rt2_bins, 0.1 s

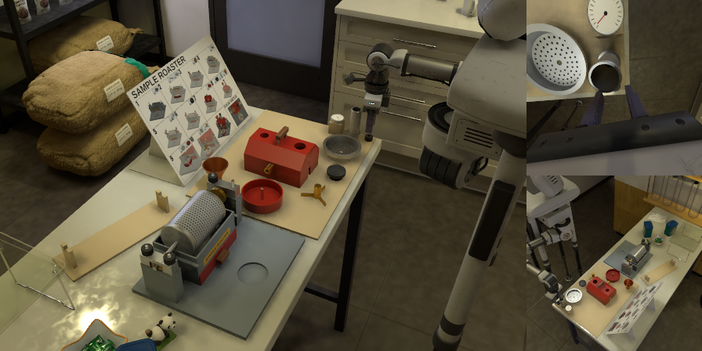R 550 -335 65, 0 0 -100, 26 -97 0, 38. Base. Camera 73 991 947, 43 -66 -62, -84 -55 0

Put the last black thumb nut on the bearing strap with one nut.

0 128 127 123 128 128 128 167 128 128 128
